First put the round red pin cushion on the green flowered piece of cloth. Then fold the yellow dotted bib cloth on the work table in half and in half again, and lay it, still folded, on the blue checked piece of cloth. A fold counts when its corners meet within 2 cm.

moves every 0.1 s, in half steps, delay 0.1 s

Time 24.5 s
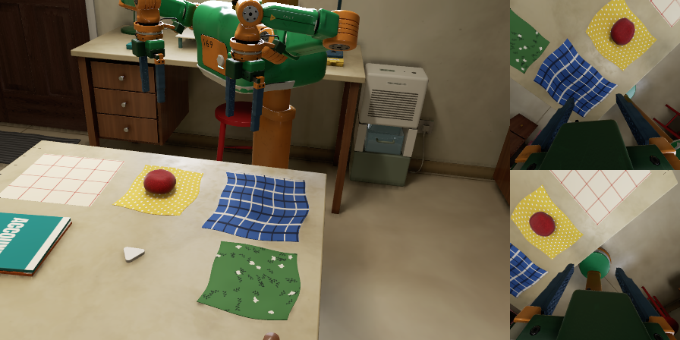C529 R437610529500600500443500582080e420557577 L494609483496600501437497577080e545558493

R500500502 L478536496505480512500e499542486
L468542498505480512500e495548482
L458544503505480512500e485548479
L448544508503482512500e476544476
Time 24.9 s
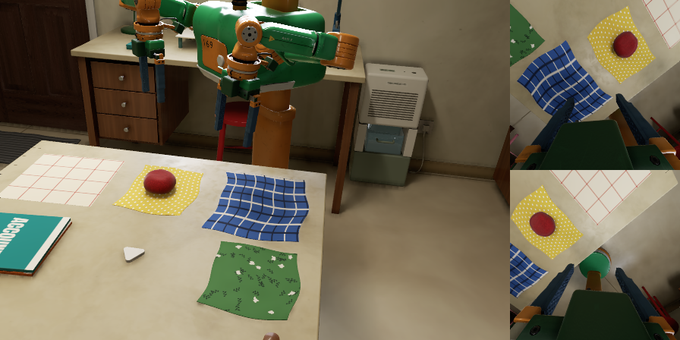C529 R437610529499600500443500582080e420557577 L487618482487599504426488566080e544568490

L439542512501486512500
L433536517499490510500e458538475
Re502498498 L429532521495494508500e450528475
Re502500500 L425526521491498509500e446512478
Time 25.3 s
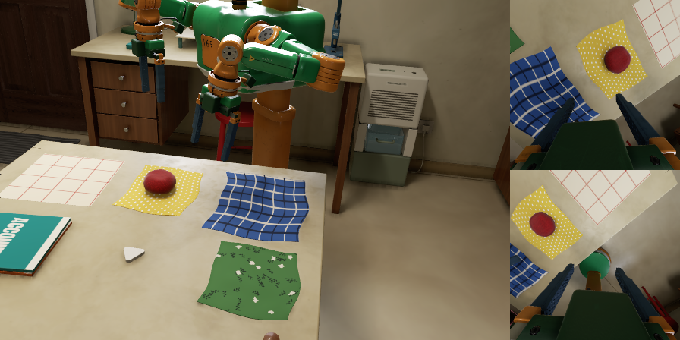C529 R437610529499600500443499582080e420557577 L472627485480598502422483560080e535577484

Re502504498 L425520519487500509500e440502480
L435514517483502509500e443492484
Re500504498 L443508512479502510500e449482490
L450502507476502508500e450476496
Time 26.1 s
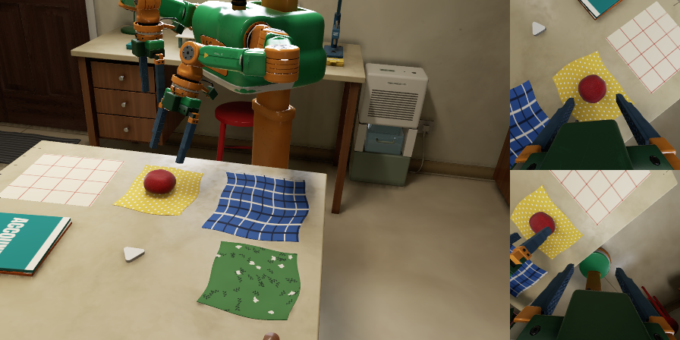C529 R437610529499600500443499582080e420557577 L449630486470592473425495566080e512569480

L487492491484502503500e480476505
L491494493490502503500e492486503
L496496496494500502500e494490502
hold
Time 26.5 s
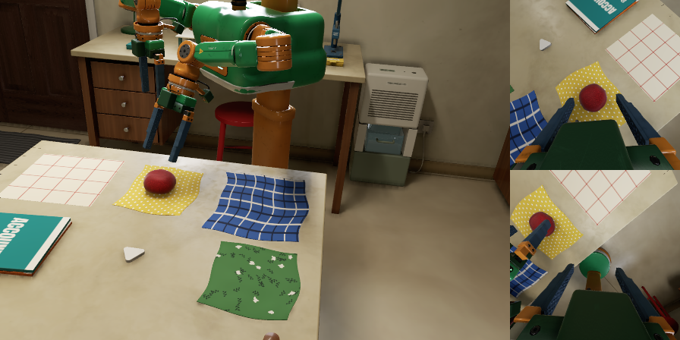C529 R437610529499600500443499582080e420557577 L447629484469588466426500567080e510565480

hold
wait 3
L502498504
L502498506
hold
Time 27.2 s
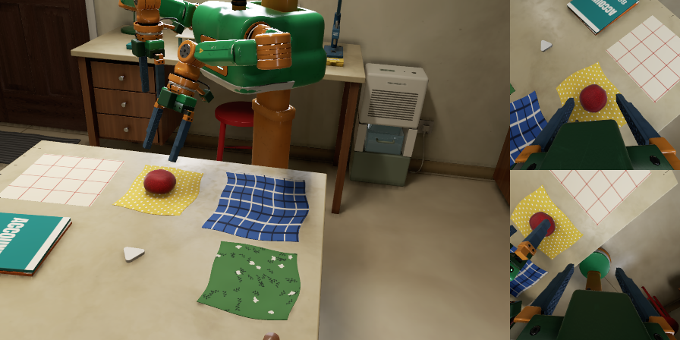C529 R437610529499600500443499582080e420557577 L447628484468588465426500567080e510564481

hold
hold
L502542494
L501584488
L497586488
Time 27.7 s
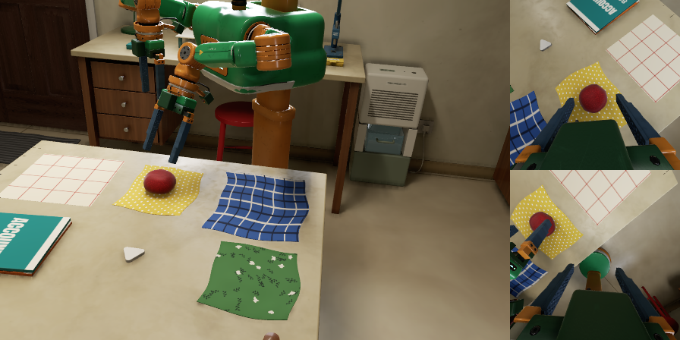C529 R437609529499600500443500582080e420557577 L447635483469588465426500567080e509569480

L493564490498500500479
L496536496
L500514502
hold
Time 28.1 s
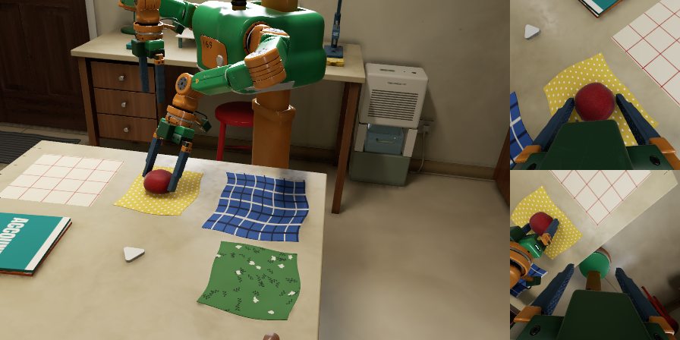C529 R437610529499600500443499582080e420557577 L446647481469588465426501567080e506573480

hold
hold
hold
L500500502
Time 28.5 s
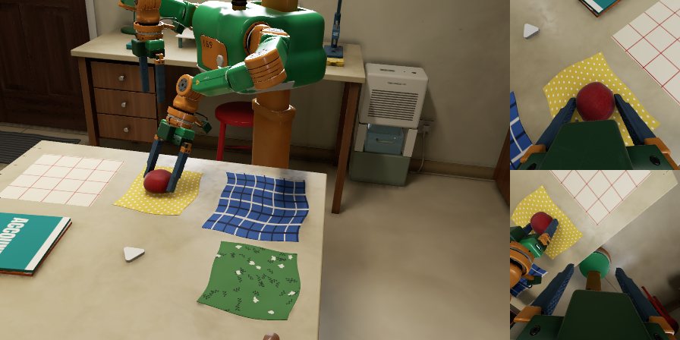C529 R437610529499600500443499582080e420557577 L446647481468588465426500567069e506573480

hold
hold
hold
hold
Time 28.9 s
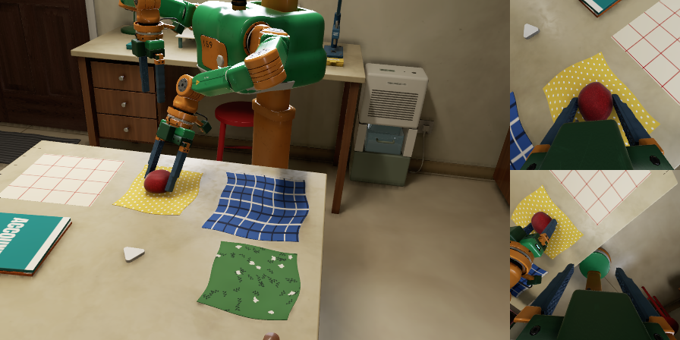C529 R437610529499600500443499582080e420557577 L446647481468588465426500567064e506574480

L504454498500500500494
L509416489
L530428464500492500500e550472501
L547458433500484500500e568490501
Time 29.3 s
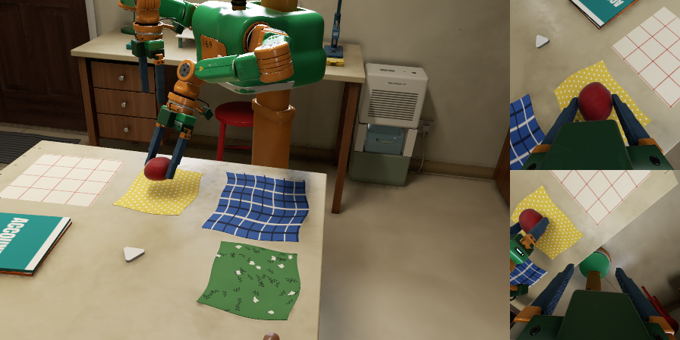C529 R437610529500600500443500582080e420557577 L449635477469588465425500566063e514568480

L556482416500480500500e569504505
L560496412498480500500
L560500412498480500500
L560498410498480500500
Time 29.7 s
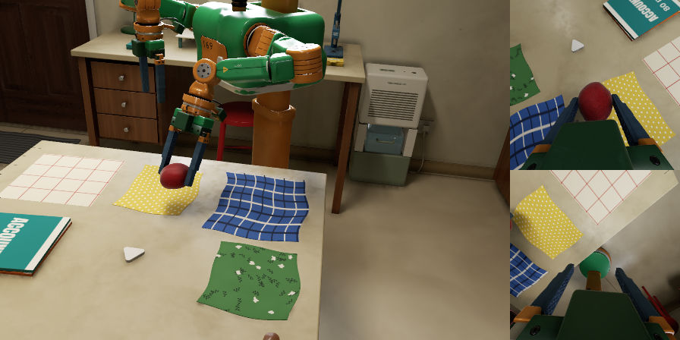C529 R437610529500600500443500582080e420558577 L463633458474589462416499555063e529572482

L560498412498480498500
L562500411496480498500
L562500409496480500500
L562498409496480500500
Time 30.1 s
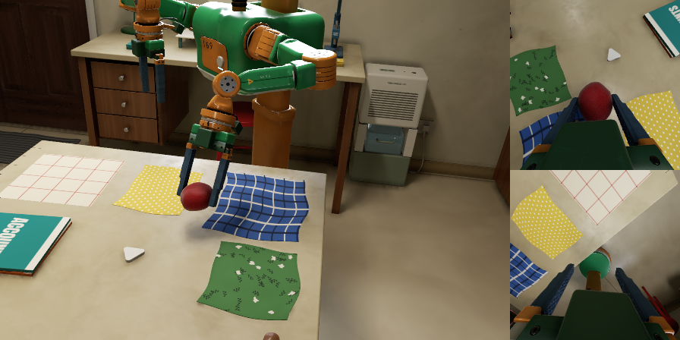C529 R437610529500600500443500582080e420558577 L476633438480589458409499542063e535574484

L562498409496480500500
L560498410496480498500
L562498409496478498500e467488488
L560504412496478500500e457486485
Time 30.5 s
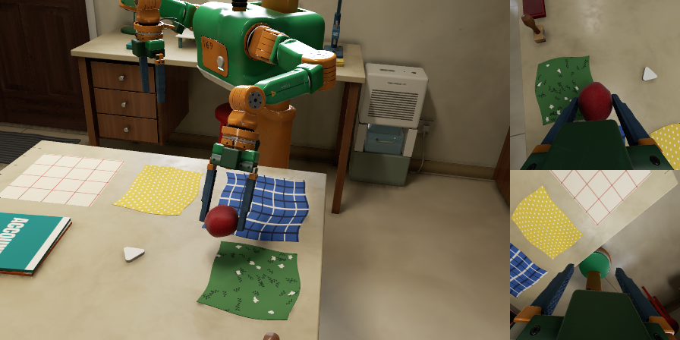C529 R437609529499600500443500582080e420557577 L490634418487589456404499528063e532573483

L551528424496484500500e449502486
L540550443494488498500
L524554468
L509546491
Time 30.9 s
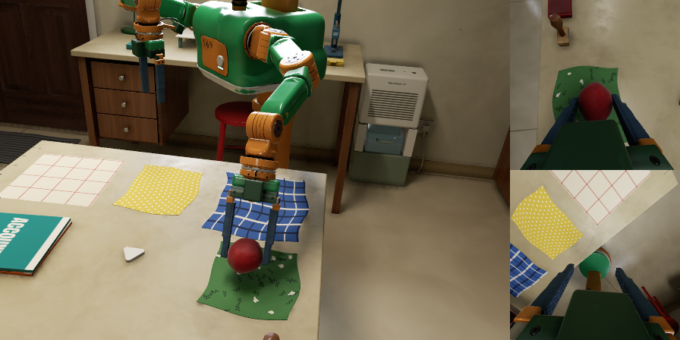C529 R437610529499600500443500582080e420557577 L499644406491588454402500520063e522577480

L502526502
L500506504500498500500
hold
hold
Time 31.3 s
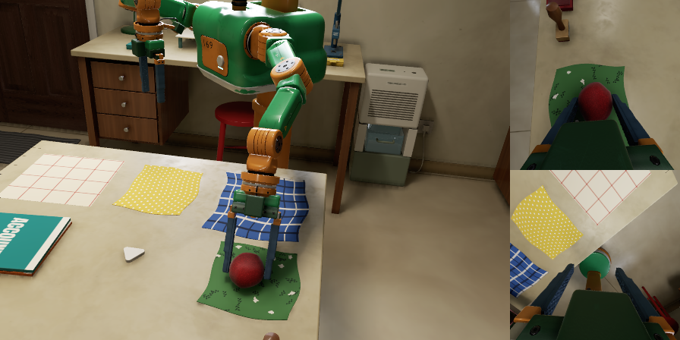C529 R437610529499600500443500582080e420557577 L499647405491588454402500519063e520579480

hold
hold
L501496508
hold
hold
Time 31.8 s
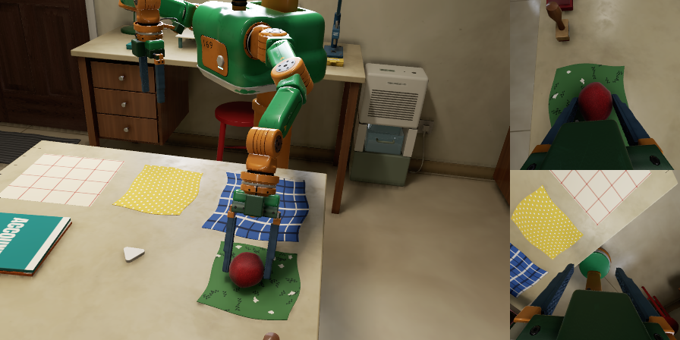C529 R437610529499600500443499582080e420557577 L499647405491588454402500519063e520578480

L500496506
hold
hold
L500498506500500500515
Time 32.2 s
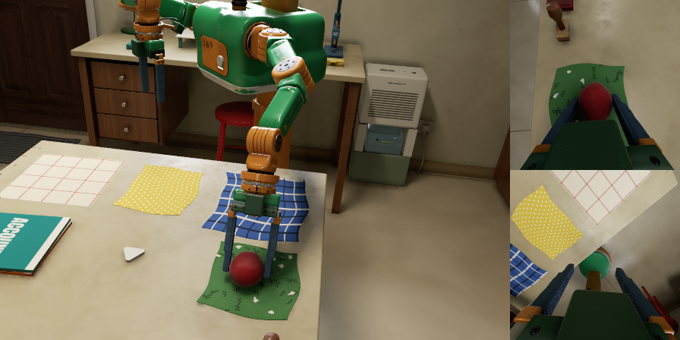C529 R437610529499600500443499582080e420557577 L499647406491588454402500519063e521578480

hold
hold
hold
L501482508
L503456516
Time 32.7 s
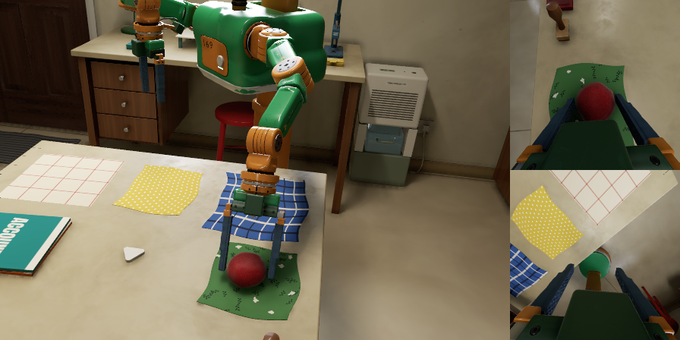C529 R437610529499600500443499582080e420557577 L499647406491588454402500519078e521577480

L506436524
L506428526500502500500
L503444520
L501474512
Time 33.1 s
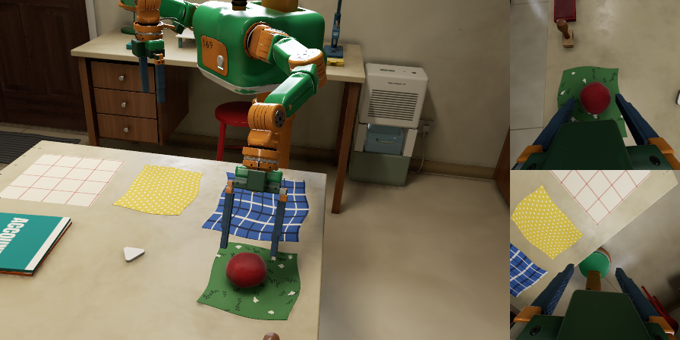C529 R437610529500600500443499582080e420557577 L500633409491588453402500519078e530573482

L500494506
hold
hold
R500514494494488502496 L466498534506500498500
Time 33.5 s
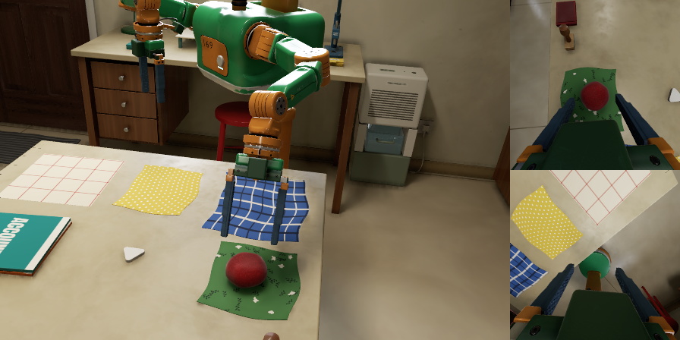C529 R437610529500600500443499582080e420557577 L500631409491588454402500519078e530573482

R499528482488476505492 L432498563510500497494
R496532478488472507500 L421498570512500497500
R498532476488472507496 L419498572514502497491e459478493
R500532476486472507500 L419500572514502497500e453480493
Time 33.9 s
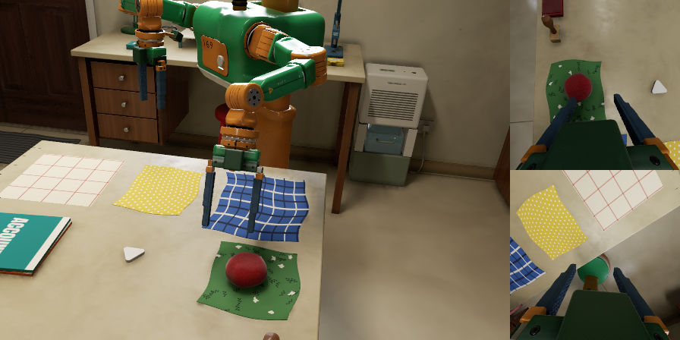C529 R436616525496600493430502571068e419561576 L485631421493591459402501519068e525570481

R500530478486474507496 L423498572512500497496e447484494
R500530478486474507500 L421498574514502497500
R500528478486472505496 L421496572514502497496
R498526478486472505500 L419498572514502497500
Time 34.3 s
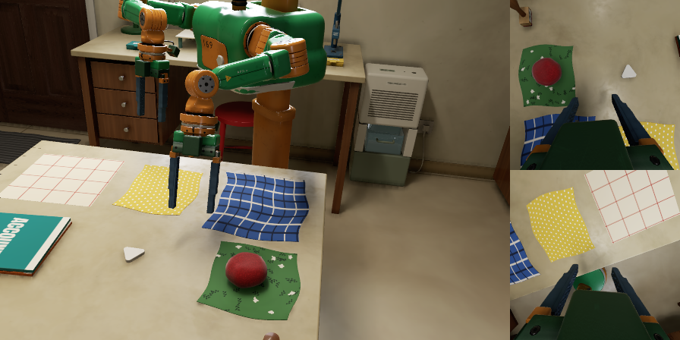C529 R436623519494598483416504555060e418565576 L467631435495594467402502520060e513567480

R499526480488472507496 L419500570512502497496
R501526482488472507500 L421502570512500499500
R501528480486474507500 L421506572514500499500
R500532476488480505500 L421514570510502499500
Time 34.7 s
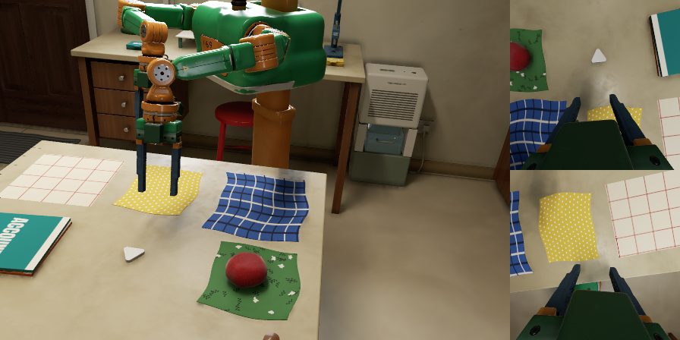C529 R436629514494596473406504535056e418570576 L449631449498597476402503520056e496566483

R500538474492484503500 L421522568508502499500e416514536
R500536476494486502500 L420526566506500500500e417518548
R501530480494488502500 L426526559506500502500
R501516490494494502500 L455518539
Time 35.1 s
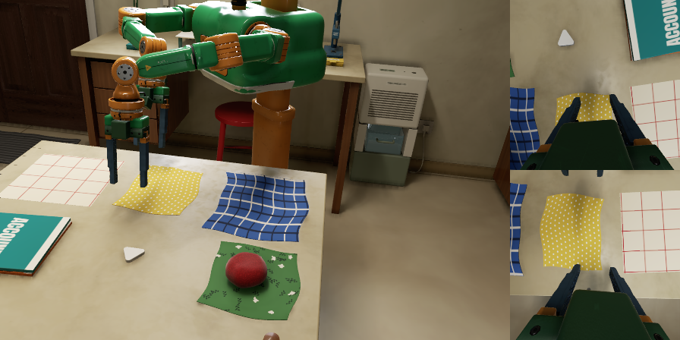C529 R436637508495595468403503522056e419575573 L431637463500598481402504520056e478570492

hold
R502498502
L502498504
hold
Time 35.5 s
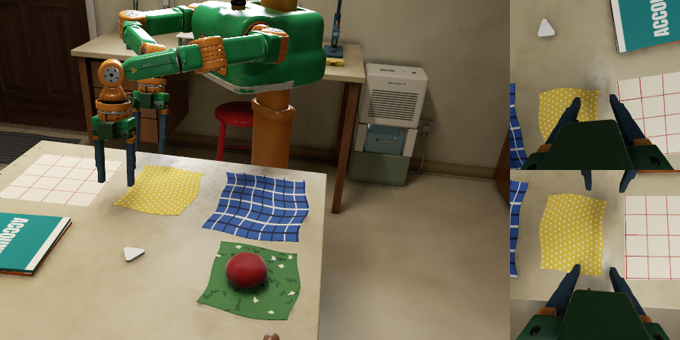C529 R436638507495594466402502521056e419575573 L427638466499598483402502520056e476571493

hold
hold
R500500506
hold
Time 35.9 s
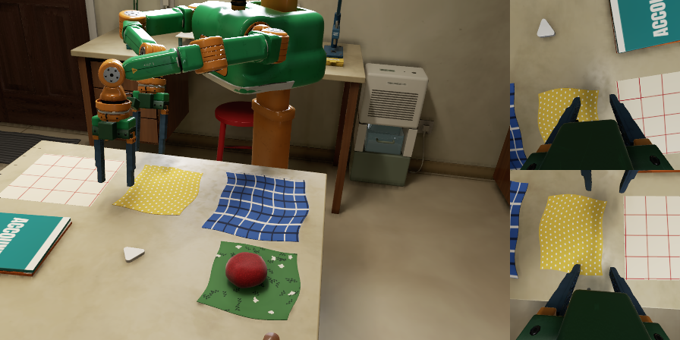C529 R436638507495594466402502521056e419575574 L427638466499598483402502520056e476571493

hold
hold
R498534504500494496500 L510536503498494496500
R498566504497490492500 L514568505497490492500
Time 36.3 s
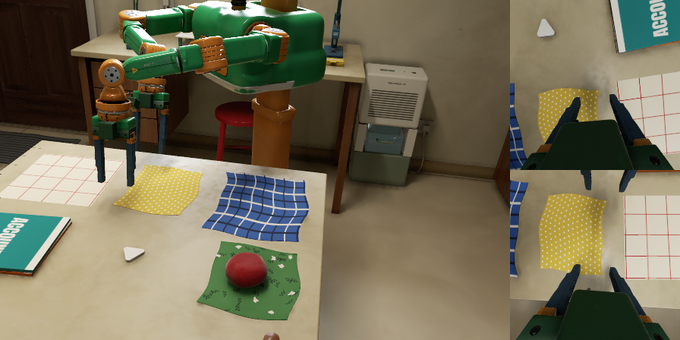C529 R436641507497594466402503519056e418577574 L428642466500598482402503519056e476573494

R498556502498492494500 L508556505
R500532504 L504530506500498498500
R504514504 L504512504
hold
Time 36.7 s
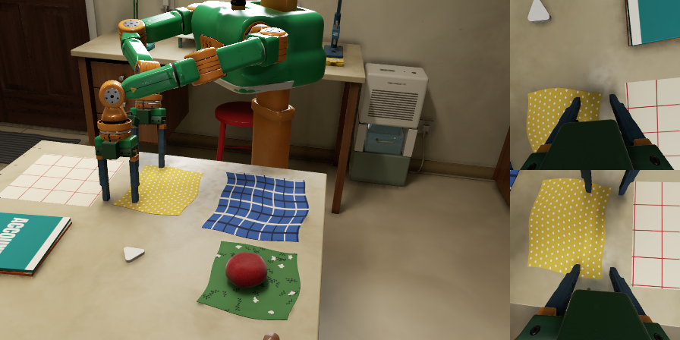C529 R435649507499594465401505515057e418582575 L429650466503598482401506516056e473579496

hold
hold
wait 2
L504500500
hold
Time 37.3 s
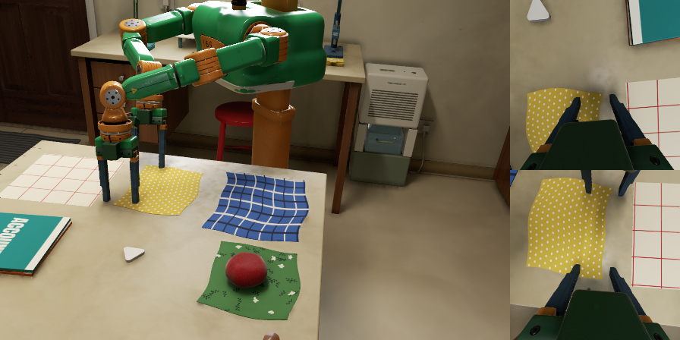C529 R435649507499594465401504515056e418582575 L429650466503598482401506516056e473579496

hold
hold
R504506504 L502502502
R504504504 L502506502
hold
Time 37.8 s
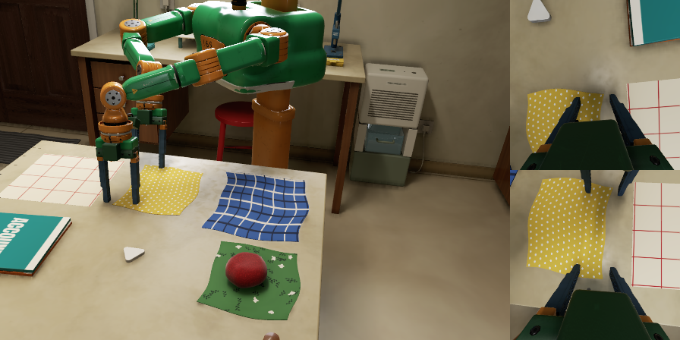C529 R435649507499594465401504515057e418582575 L429651466503598482401506516055e473579496

hold
R502506504502502504500 L502504502500500506500
R502506504503502512500 L504504502501500514500
L504502504
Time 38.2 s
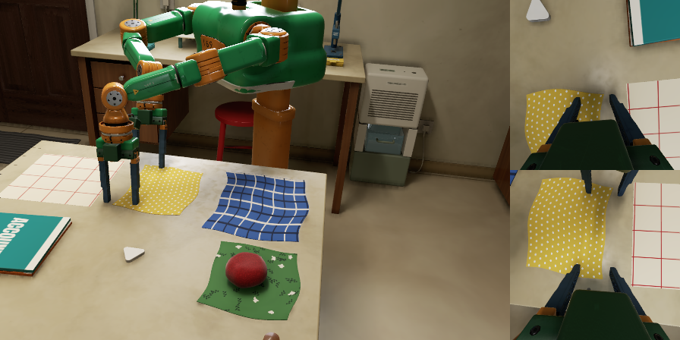C529 R435649507496594465401501515056e419581573 L429651466499598482401502516056e478578492

R502504502502500502500 L504504504502500504500
hold
hold
R508504501500500496489 L506506500500498494489
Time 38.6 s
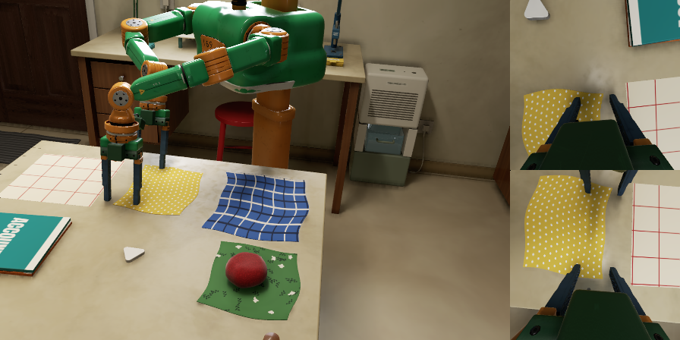C529 R435649507494594466401499516056e420581573 L429650466496598483401499516055e479577491

R512504501500500494478 L512504499497498488478
R512504501 L514502501497500492500
R512504499500500498490 L514502501500500496490
R516504499500500496500 L516502499
